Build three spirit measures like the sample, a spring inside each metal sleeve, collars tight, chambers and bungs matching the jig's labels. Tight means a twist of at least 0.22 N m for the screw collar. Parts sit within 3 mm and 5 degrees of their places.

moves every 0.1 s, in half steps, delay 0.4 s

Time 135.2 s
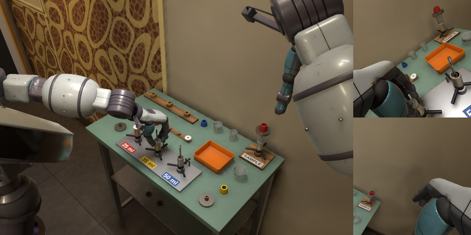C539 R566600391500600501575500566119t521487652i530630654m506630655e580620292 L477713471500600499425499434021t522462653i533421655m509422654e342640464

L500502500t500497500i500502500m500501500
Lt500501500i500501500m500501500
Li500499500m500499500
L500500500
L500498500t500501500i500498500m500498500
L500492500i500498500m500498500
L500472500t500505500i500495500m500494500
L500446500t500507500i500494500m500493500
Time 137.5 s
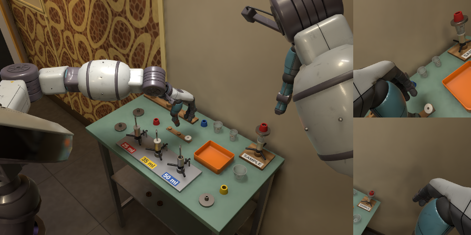C539 R566600391500600500575500566119t521487652i530630654m506630655e580620292 L504708495499600498425498434038t521471653i534413655m509413655e367643472

hold
hold
hold
L503512495500498500500
L507524489
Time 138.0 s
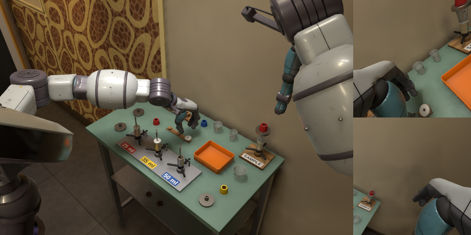C539 R566600391500600501575500566119t521487652i530630654m506630655e580620292 L506720497499600499425499434038t521471653i534413655m509413655e372649471

L508538488e510510500
L505544493e509510498
L503542497
L502534499499500498500
L499524498
L498516501
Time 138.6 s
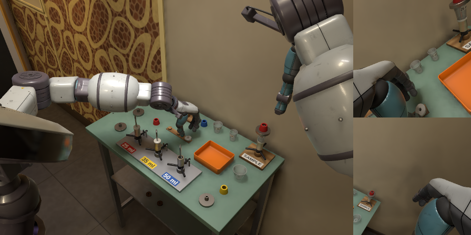C539 R566600391500600501575500566119t521487652i530630654m506630655e579620292 L507724496499600499425499433038t521471653i534413655m509413655e374651471

L500506500
hold
L500500500
Lt500498500i500503500m500502500
Lt500494500i500506500m500505500
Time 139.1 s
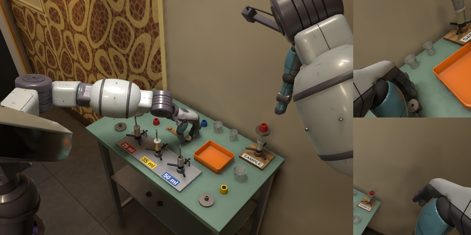C539 R566600391500600501575500566119t521487652i530630654m506630655e579620291 L508732495500600498425499433038t521471653i534413655m509413655e375653471

Lm500505500
Lt500495500i500506500m500505500
Lt500496500i500506500m500505500
Lt500497500i500506500m500505500
Lt500501500i500501500m500506500
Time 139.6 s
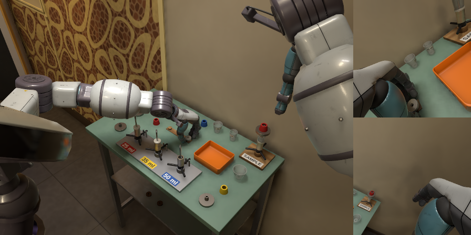C539 R566600391500600501575500566119t521487652i530630654m506630655e579620291 L508732495500600498425499433031t521468653i534417655m509416655e375654471

Lm500506500
Lt500496499i500504499m500501499
Lt500491499i500506499m500500499
Lt500494499i500504499
Lt501494499
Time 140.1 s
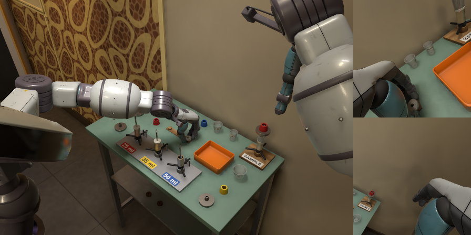C539 R566600391500600501575500566119t521487652i530630654m506630655e579620291 L508732495500600499425499433023t521466653i534422655m509423655e375654471

Lm499502499
hold
hold
L499476496
L498452488
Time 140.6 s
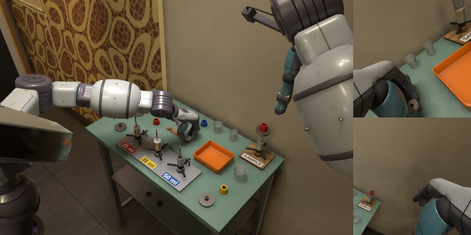C539 R566600391500600501575500566119t521487652i530630654m506630655e579620291 L508732495500600498425499433021t521464653i534423655m510422655e375654471

L497426474i499504499
L493422457e485468504
L490420441t501494499
L488422435t501493498
L488428429i499505499m500502499
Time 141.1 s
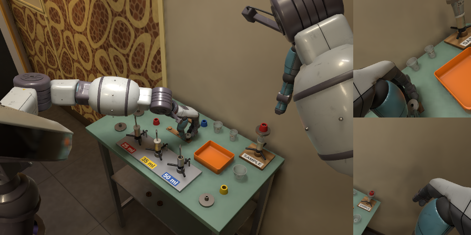C539 R566600391500600500575500566119t521487652i530630654m506630655e579620291 L508726494500600499425499433021t521464653i534423655m509422654e374652471

L489434426
L488438422
L488442419498502501500e497476503
L487448415
L486456413
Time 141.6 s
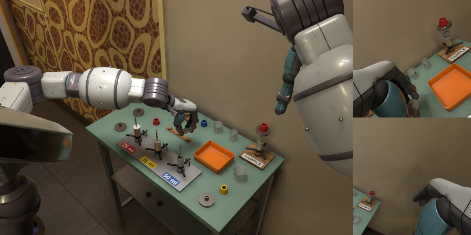C539 R566600391500600501575500566119t521487652i530630654m506630655e579620292 L505706479500600499425500433021t521464653i534423655m509422654e369646471

L486472421
L489488434
L494508455
L497520474
hold
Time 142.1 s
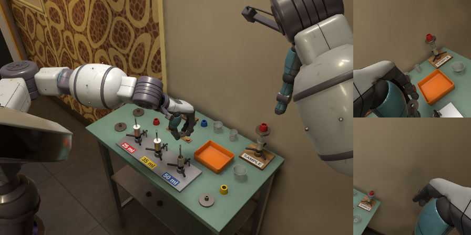C539 R566600391500600501575500566119t521487652i530630654m506630655e579620292 L501694460500600499425500434021t521464653i534423655m509423654e368641472

L499506498
hold
L500500500
hold
L500502500
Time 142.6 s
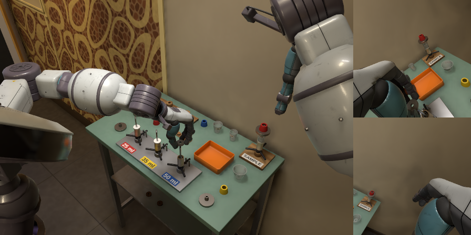C539 R566600391500600500575500566119t521487652i530630654m506630655e579620292 L500695450500600499425499434021t521464653i534423655m509423654e370643472

L498506501497500497500
L498508501496500495500
L498510501
L500512500
L502514499
L502514499
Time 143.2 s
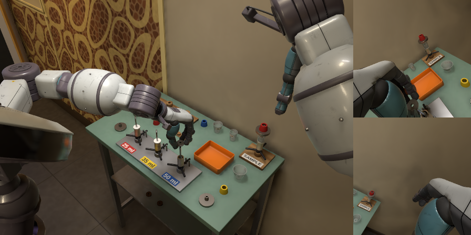C539 R566600391500600501575500566119t521487652i530630654m506630655e579620291 L499696450501600497425499434021t521464653i534423655m509423654e369643472

L500510500
hold
hold
hold
hold
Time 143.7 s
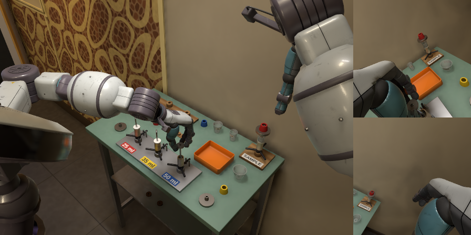C539 R566600391500600501575500566119t521487652i530630654m506630655e579620291 L500698450502600497425499434021t521464653i534423655m509423654e368644471

L500516500e500498500
L500532500
L500548500
L500552500
L501548502
L501538502
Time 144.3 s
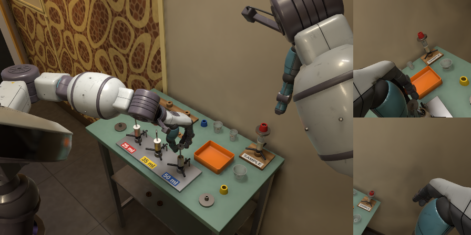C539 R566600391500600501575500566119t521487652i530630654m506630655e579620292 L499701450502600497425499434021t521464653i534423655m509423654e368644471

L500524500
L499516498
hold
hold
hold
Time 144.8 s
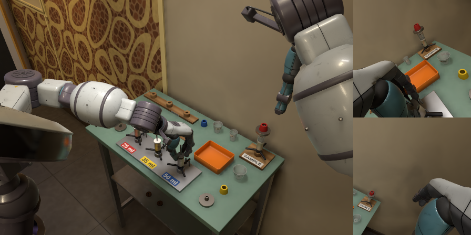C539 R566600391500600501575500566119t521487652i530630654m506630655e579620291 L500712450502600496425499434021t521464653i534423655m509423654e368648471

L500502500t501497499i499503499m500501500
Lt500499500i500501500m500501500
Lt500501500i500499500m500499500
L500500500
Lt500501500i500498500m500498500
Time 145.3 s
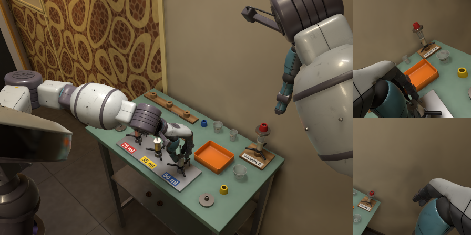C539 R566600391500600501575500566119t521487652i530630654m506630655e579620291 L499713450502600497425499434021t521464653i534423655m509423654e368649470

L500494500t500501500m500498500
L500474500t500505500i500494500m500495500
L504450499t500507500i500490499m500493500e505476506
L514424499t501505500i500492499m500493500e515468509
L526410497t501501500e530468511
L546412496501500502500i500499500e554474512
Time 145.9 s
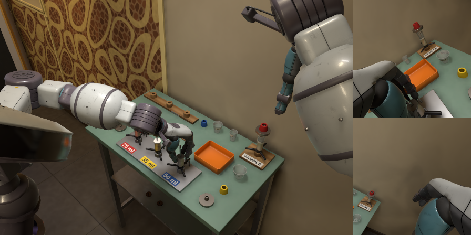C539 R566600391500600500575500566119t521487652i530630654m506630655e579620291 L499712450502600497425499434025t521466653i534421655m509420654e368649470

L567430494t500501500i500499500m500498500e581482513
L590458493t500505500i500496500m500495500e600492511
L600490492501500502500t500502500i500499500m500498500
L602518491501500502500t500504500i500496500m500496500
L599532491501500502500t500501500i500498500m500499500
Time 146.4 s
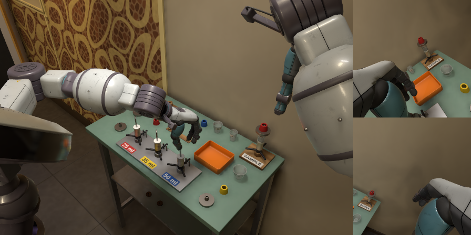C539 R566600391500600500575500566119t521487652i530630654m506630655e579620292 L506693449502600497425499434039t521471653i534412654m509413654e373643473

L595546492t500505500i500495500m500496500
L590554493503500500500t500507500i500493500m500493500e588524487
L585564492t500507500m500493500
L580566493t500505500
L566566495502500499500
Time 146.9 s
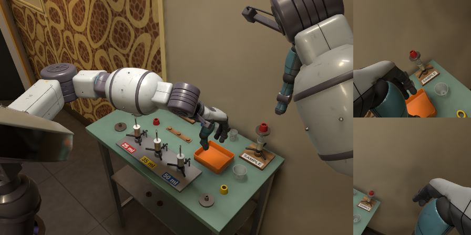C539 R566600391500600500575500566119t521487652i530630654m506630655e579620292 L530694447499600497425498434047t521475653i534408654m509408654e400645473

L550558498
L530546499
L516534500502500499500e515512493
L507518499
hold
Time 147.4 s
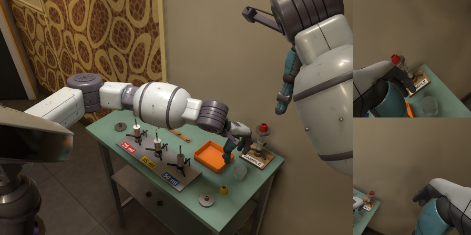C539 R566600391500600500575500566119t521487652i530630654m506630655e579620292 L550709445498600498425498434062t521483653i534402654m509401654e420652469

hold
hold
hold
L503512495502500499500
L507526489
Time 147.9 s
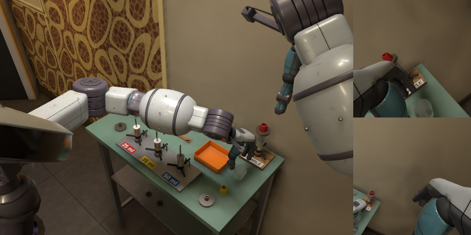C539 R566600391500600501575500566119t521487652i530630654m506630655e579620292 L554715445499600499425498434062t521483653i534402654m509401654e424655467

L507540489500500497500
L506544495
L502542499
L502534499e502510496
L500524500
L500514500
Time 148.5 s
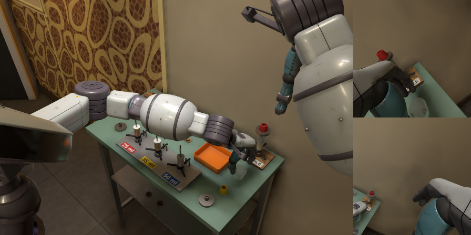C539 R566600391500600501575500566119t521487652i530630654m506630655e579620292 L555720443500600499425499434062t521483653i534402654m509401654e425658466

L499510498
hold
hold
Lt500497500i500502500m500502500
Lt500493500i500505500m500505500
